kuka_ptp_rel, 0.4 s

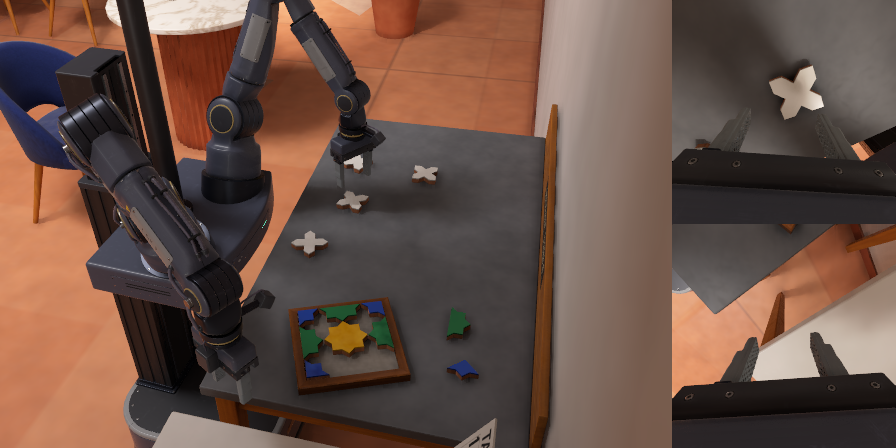R joints 45 15 8 97 -21 58 -91, 359 -489 129, 0 1 -100, 90 -44 0, 60. L joints -8 17 -16 125 -24 38 -22, 350 253 73, 1 -1 -100, -56 -83 1, 76. Torso joints 482. Base. Camera 783 -1139 1044, -26 75 -61, 95 31 -3

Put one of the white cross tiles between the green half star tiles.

L: PTP_REL {A1 12.08, A2 -3.35, A3 -4.07, A4 -1.71, A5 2.39, A6 -0.52, A7 -13.46}
